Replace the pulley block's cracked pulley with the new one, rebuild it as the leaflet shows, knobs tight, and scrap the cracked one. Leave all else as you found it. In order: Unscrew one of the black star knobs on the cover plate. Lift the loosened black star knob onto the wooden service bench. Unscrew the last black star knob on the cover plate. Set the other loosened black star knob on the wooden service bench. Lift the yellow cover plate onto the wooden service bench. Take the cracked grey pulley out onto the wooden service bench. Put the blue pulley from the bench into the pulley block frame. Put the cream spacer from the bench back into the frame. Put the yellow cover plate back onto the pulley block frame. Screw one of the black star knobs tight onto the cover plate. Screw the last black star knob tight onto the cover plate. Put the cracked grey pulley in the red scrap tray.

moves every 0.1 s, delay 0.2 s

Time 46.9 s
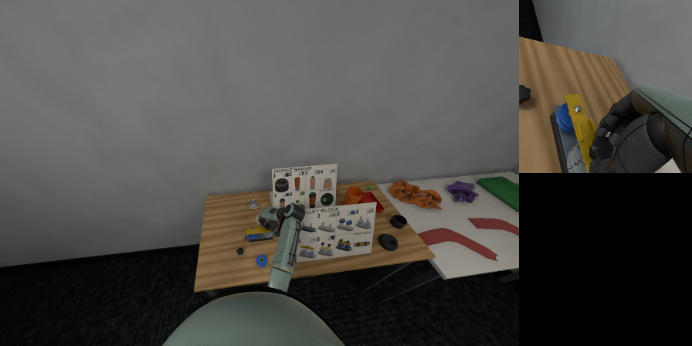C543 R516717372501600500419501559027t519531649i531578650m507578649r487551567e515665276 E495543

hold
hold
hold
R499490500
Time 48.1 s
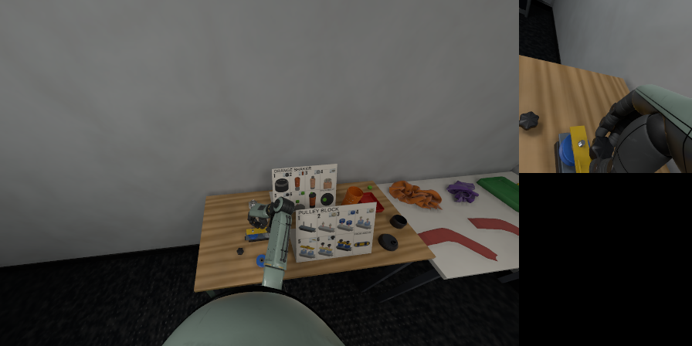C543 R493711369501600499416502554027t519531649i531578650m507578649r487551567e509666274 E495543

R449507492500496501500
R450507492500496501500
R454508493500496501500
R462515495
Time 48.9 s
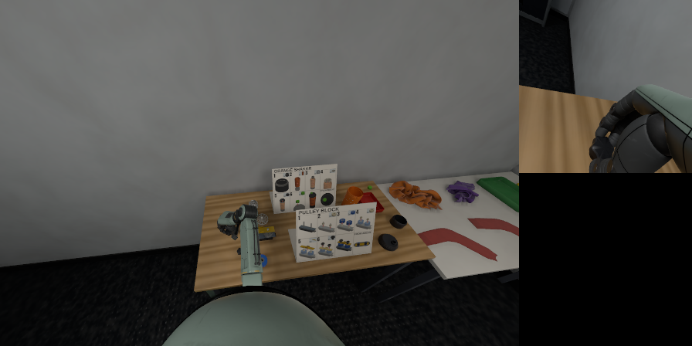C543 R461723365501600498411502546027t519531649i531578650m507578649r487551567e500668271 E495543

R500528500501500500500
R501520500
R501514500t502520495i498489497m500492497
R501507500t501507499i499496499m500497499
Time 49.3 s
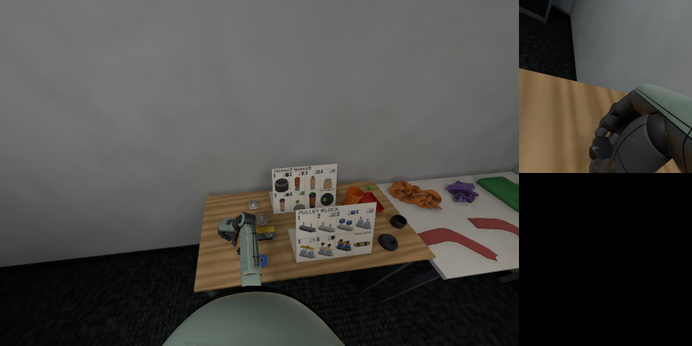C543 R461737364501600498411502546027t519531649i531578650m507578649r487551567e500667271 E495543

R500502500t500499500i500501500m500501500
hold
Ri500501500m500501500
Rt500500499i500501500m500501500
Rt500498500i500503500m500503500
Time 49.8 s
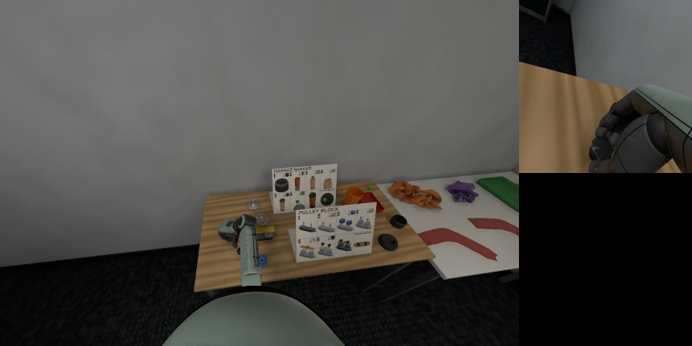C543 R461739365501600499411501546031t519529649i532580650m507579650r487551567e500667271 E495543

Rt500494500i499508500m500507500r500499504
Rt500492500i499510500m500510500r500497507
Rm501508500r500498509
Rt501497500r500499507
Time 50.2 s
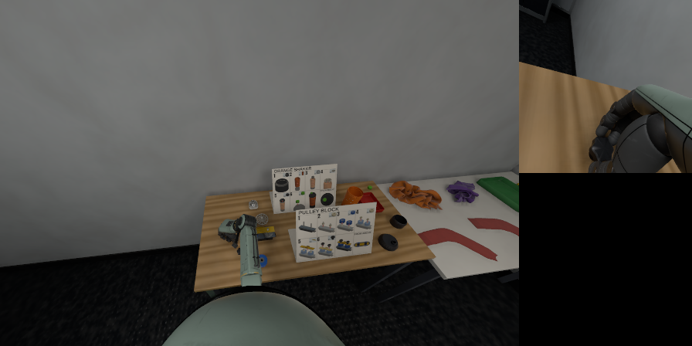C543 R461738365501600499411501546041t519525649i531586650m507585650r487550569e500667271 E495543

Rt501500500r500500505
hold
Rr500500502
hold
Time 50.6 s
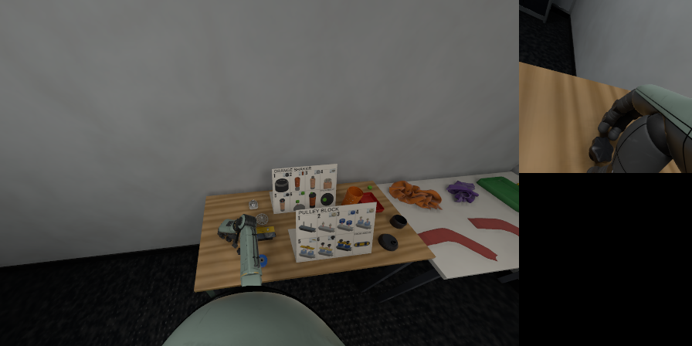C543 R461738365501600499411501546050t520521649i531591650m508591650r487549579e500667271 E495543

hold
R501486500
R502470500
R505460500500503500500
R509459500500506500500
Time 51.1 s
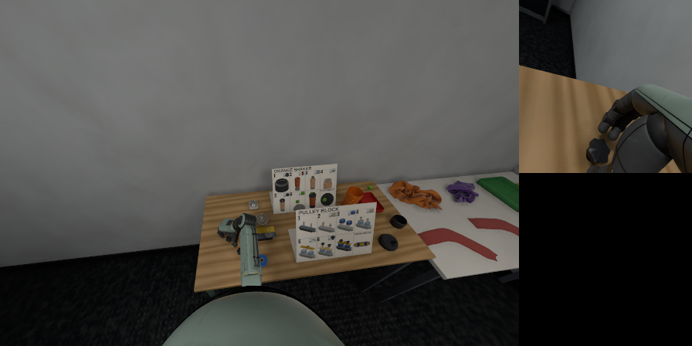C543 R461732365501600499411501546050t520521649i531591650m508591650r487549580e500668270 E495543

R519467502499512500500
R530479503499518500500
R540487504499524500500
R546491505500528500500
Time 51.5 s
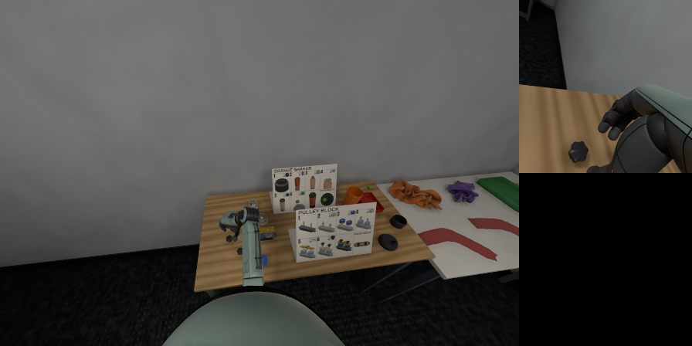C543 R469718365500600499421501561050t520521649i531591650m508591650r487549580e502669266 E495543

R548491506500530499500
R548491506500530499500
R546491506500529499500
R543491506500527499500
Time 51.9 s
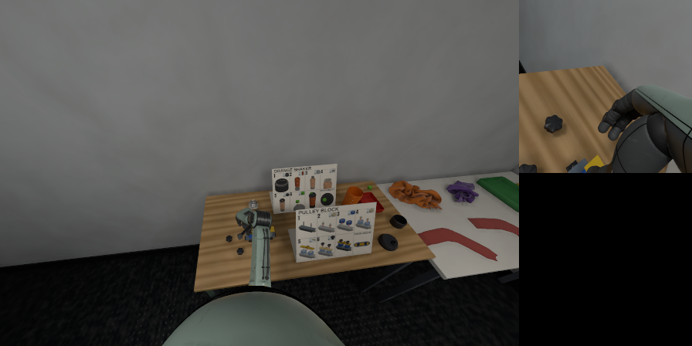C543 R489713368499600499454501589050t520521649i531591650m508591650r487549580e504670259 E495543

R534492504500522499500
R523496503500515499500
R512502502500507499500
R503507501500502499500
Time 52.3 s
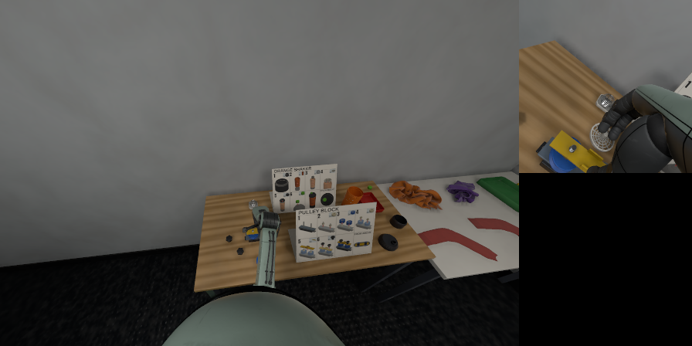C543 R505710370499600499487501599050t520521649i531591650m508591650r487549580e505671258 E495543

R500506500
hold
hold
R500500500
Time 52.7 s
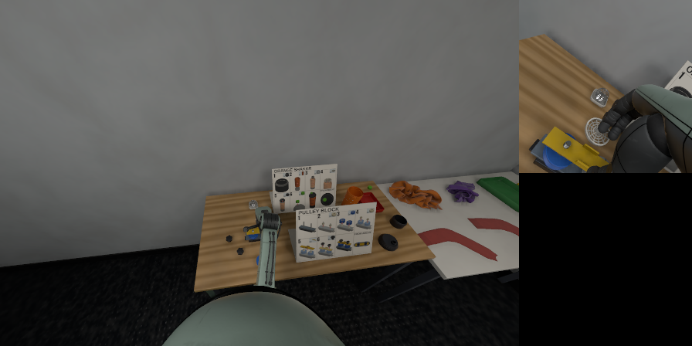C543 R505712370500600499488501599050t520521649i531591650m508591650r487549580e505671257 E495543

R500501500t500502500i500497500m500498500
R500509500502500500500t500505500i500494500m500495500
R499517500504500500500i500494500
R499521499t500504500i500495500m500495500
R499521499502500500500t500504500
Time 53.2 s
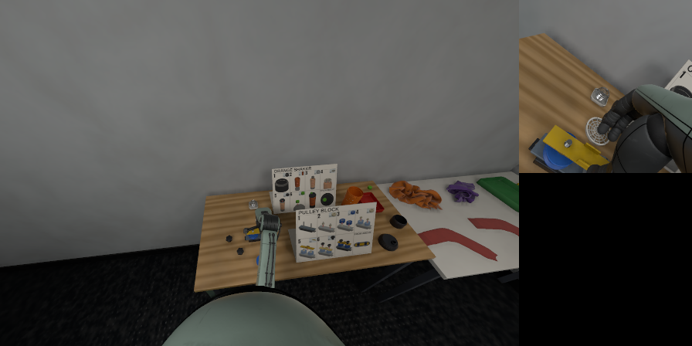C543 R505716370500600501488498599042t520525649i531586650m508587650r487549580e505671255 E495543

R500518500t500504499i500496499
R500513500t499500500i500499500
R500506500t499500500
R500502500i500501500
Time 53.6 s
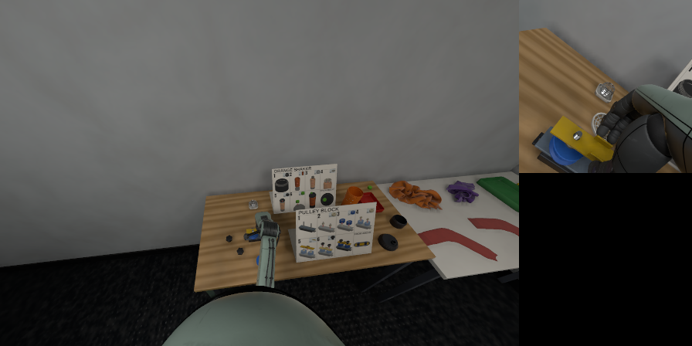C543 R505724370500600503488497599035t520529648i531582650m508584650r487549580e505671253 E495543

Rt500501500
Ri500497500m500499500
Rt500505500i500495500m500495500
Ri500495500
Rt500504500i500499500m500495500
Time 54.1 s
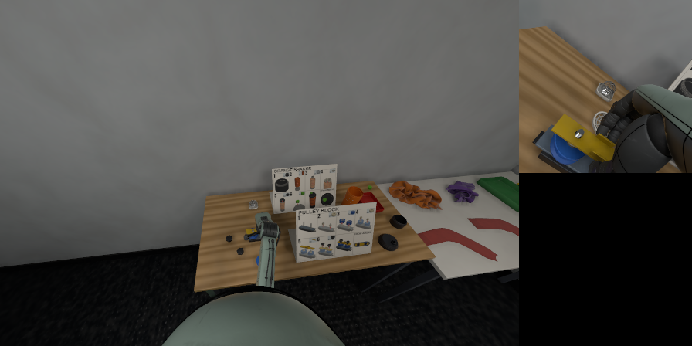C543 R505724370500600503488497599034t519529648i531581650m508583650r487549580e505671253 E495543

Rt500502500i500498500m500499500
Rt501509498i499495499m500497499r500500498
Rt502516496i499491497m499494497r500500496
R500499500t502518495i499491497m499492497
R500496500t502518495i499490497m500491497r500500496
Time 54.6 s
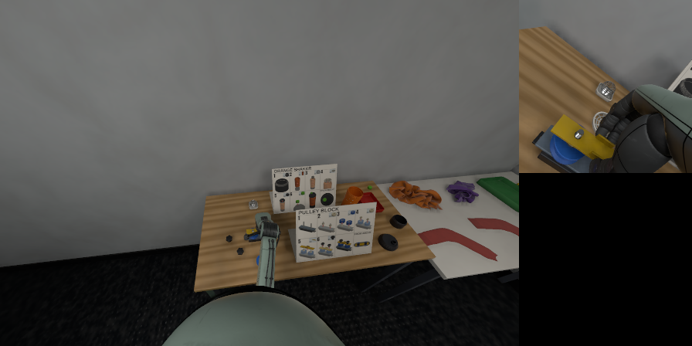C543 R505724370500600503488497599027t519533649i531578650m508579650r487549578e505671253 E495543

R500490500r500500497
R500486500r500500497
R500484500r500501497
R500485500
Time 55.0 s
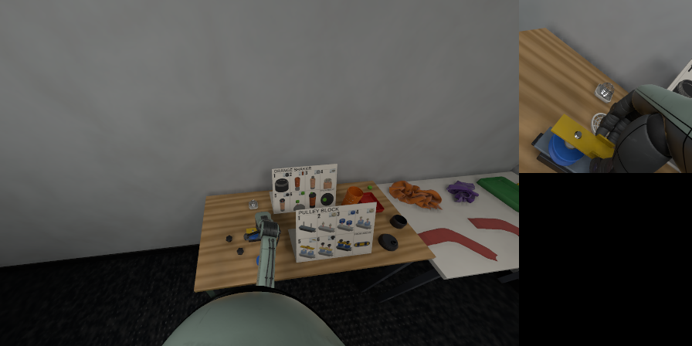C543 R505720370500600503488497599026t520533648i531578650m509579650r487549573e505671253 E495543

R500490500t501517495r500501497
hold
Rr500501497
hold
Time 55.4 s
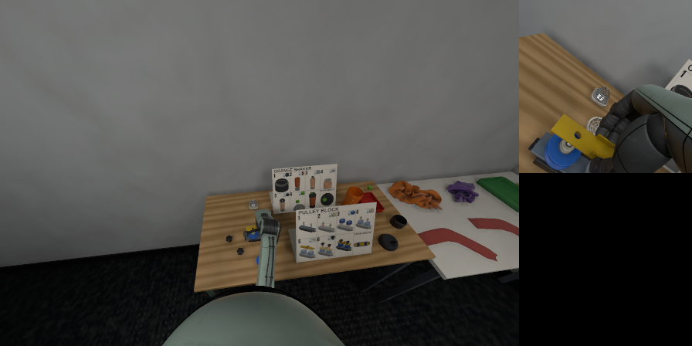C543 R505717370500600503488497599026t519533648i531578650m509579650r487550570e505671254 E495543

R500498500
R499491501
R496485502
R485488507
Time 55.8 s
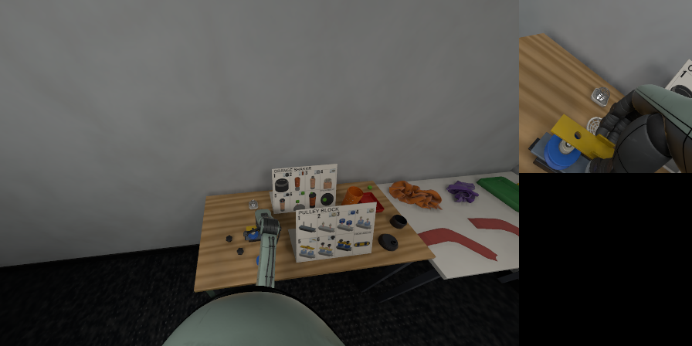C543 R504714371500600503488497599026t519533648i531578650m509579650r487551568e505671254 E495543

R473496512
R463503517
R456507521499499500500
R453508522
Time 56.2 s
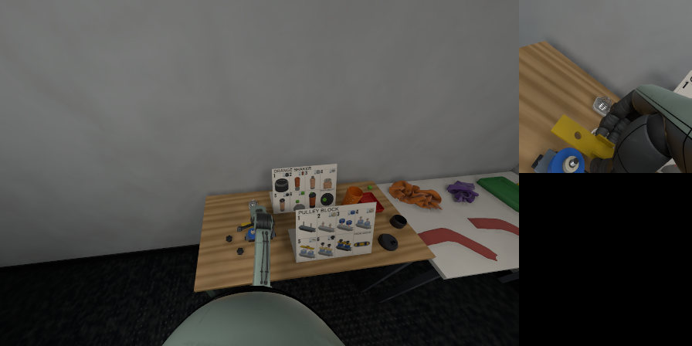C543 R494713376500600503488497599026t519533648i531578650m509579650r487551568e503670259 E495543

R454509521500500500500
R462516517
R472524512500500500500
R484535507
